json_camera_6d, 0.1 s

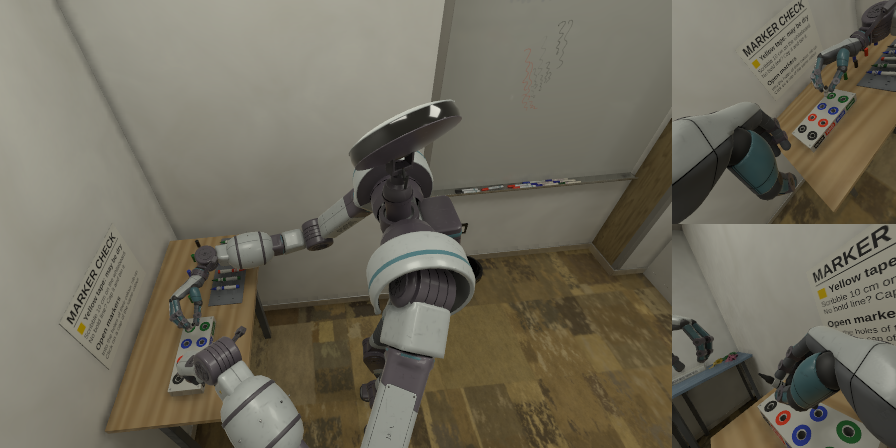R -506 343 1270, 36 90 -26, -81 16 -57, 10, tips 21 45 154, 34 75 155, 9 76 154. L -367 441 1030, 5 72 69, 96 16 -24, 40, tips 21 -28 153, 34 -88 154, 9 -88 154. Base. Camera 2056, -5 -72 -69
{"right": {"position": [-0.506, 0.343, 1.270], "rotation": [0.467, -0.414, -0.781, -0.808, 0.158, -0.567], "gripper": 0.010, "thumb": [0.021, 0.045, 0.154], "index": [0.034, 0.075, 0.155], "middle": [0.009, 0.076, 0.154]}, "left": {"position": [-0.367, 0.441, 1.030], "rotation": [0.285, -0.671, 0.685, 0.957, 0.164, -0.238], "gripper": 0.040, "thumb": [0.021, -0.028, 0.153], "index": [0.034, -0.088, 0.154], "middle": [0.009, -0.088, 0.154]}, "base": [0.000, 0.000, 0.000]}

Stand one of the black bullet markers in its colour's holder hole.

{"right": {"position": [-0.515, 0.365, 1.246], "rotation": [0.355, -0.481, -0.802, -0.883, 0.108, -0.456], "gripper": 0.000, "thumb": [0.022, 0.056, 0.151], "index": [0.033, 0.070, 0.153], "middle": [0.009, 0.071, 0.153]}, "left": {"position": [-0.367, 0.442, 1.030], "rotation": [0.285, -0.671, 0.684, 0.957, 0.164, -0.238], "gripper": 0.040, "thumb": [0.021, -0.028, 0.153], "index": [0.034, -0.088, 0.155], "middle": [0.009, -0.087, 0.154]}, "base": [0.000, 0.000, 0.000]}
